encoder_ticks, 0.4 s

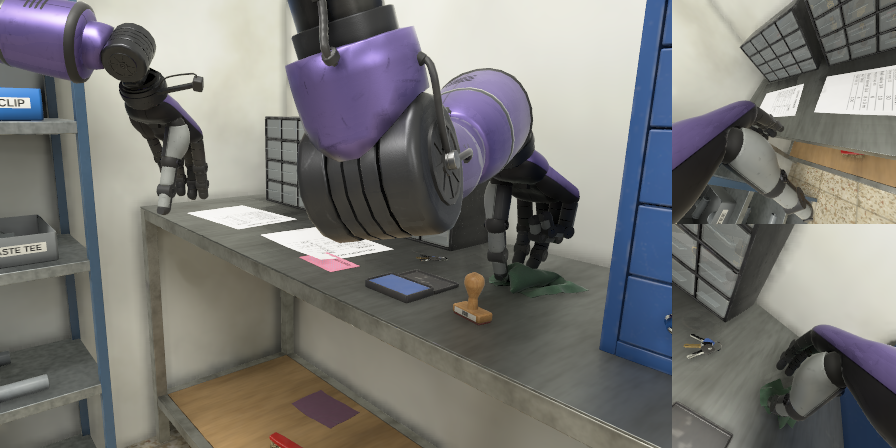R joints 3 15 21 94 -2 -67 25, 656 -743 918, 1 -1 -100, 73 -68 1, 62, tips 26 38 218, 42 126 219, 11 126 219, -17 71 116, -37 69 105. L joints 63 13 -92 87 25 -74 85, 764 -26 1007, 0 0 -100, -100 0 0, 168, tips 26 19 216, 37 -182 218, 7 -183 219, -22 -184 213, -49 -181 180. Torso joints 796. Camera -349 -502 1207, 97 11 -22, 11 -99 1
2087,2213,2293,3121,2021,1280,2328,62,26,38,218,42,126,219,11,126,219,-17,71,116,-37,69,105,2760,2199,999,3040,2336,1201,3018,168,26,19,216,37,-182,218,7,-183,219,-22,-184,213,-49,-181,180,796

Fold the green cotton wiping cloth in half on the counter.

2096,2218,2307,3163,2012,1223,2337,62,26,38,218,42,126,219,11,126,219,-17,70,115,-36,69,105,2760,2199,999,3041,2336,1201,3018,168,26,19,216,37,-182,218,7,-183,219,-22,-184,213,-49,-181,180,796
